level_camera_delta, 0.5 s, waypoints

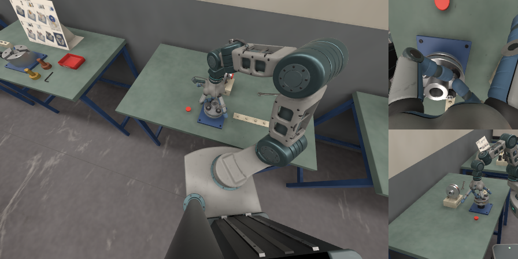R 93 590 444, 0 100 0, 83 0 55, 5, tips 0 -13 127, 124 0 138, 0 10 122, -124 0 138. Base. Camera 684, 0 91 42, 100 0 0

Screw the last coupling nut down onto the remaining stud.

R501491498500539500505t500501501i500500500m500506511r500500501 B500500500
